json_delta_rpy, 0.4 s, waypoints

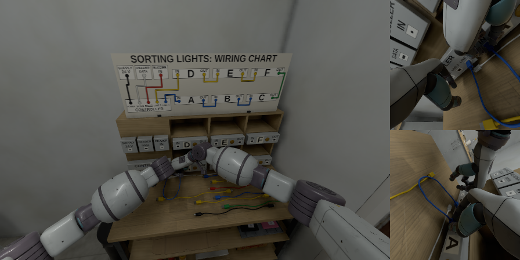R 802 92 61, 47 9 -88, -12 99 4, 1, tips 25 43 153, 26 73 155, 9 56 78. L 724 234 62, -1 38 -92, -96 -26 -10, 14, tips 21 -34 153, 23 -82 155, 9 -54 92. Base. Head 0 29. Camera 155 0 695, 88 0 -48, 0 -100 0

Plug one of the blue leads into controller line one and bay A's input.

{"right": {"position": {"x": -2.4, "y": -1.2, "z": 0.0}, "rotation": {"roll": -0.1, "pitch": 0.2, "yaw": -0.2}, "grip": 0.00, "thumb": {"thumb_x": 3.0, "thumb_y": 29.7, "thumb_z": -12.0}, "index": {"index_x": 3.4, "index_y": -30.6, "index_z": -13.3}, "middle": {"middle_x": 0.0, "middle_y": 0.0, "middle_z": 0.1}}, "left": {"position": {"x": 0.5, "y": 0.7, "z": -1.0}, "thumb": {"thumb_x": 0.1, "thumb_y": -0.8, "thumb_z": -0.3}, "index": {"index_x": -0.3, "index_y": 0.1, "index_z": 0.0}, "middle": {"middle_x": -0.1, "middle_y": -0.1, "middle_z": 0.2}}, "base": {"forward": 0.1, "left": 0.2, "turn_left": 0.0}}
